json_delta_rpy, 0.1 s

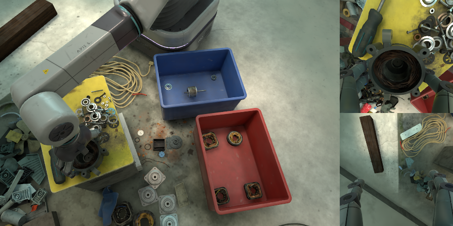R 692 -393 651, 0 0 -100, 0 100 0, 126, tips 0 -75 146, 12 74 147, -12 74 147. L 861 342 424, 6 1 -100, -100 -2 -6, 84, tips 0 52 146, 12 -49 147, -12 -48 146. Camera 850 593 1037, -36 -21 -91, -59 81 4

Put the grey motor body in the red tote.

{"left": {"position": {"x": 0.2, "y": -0.3, "z": 1.1}, "grip": 0.55}}
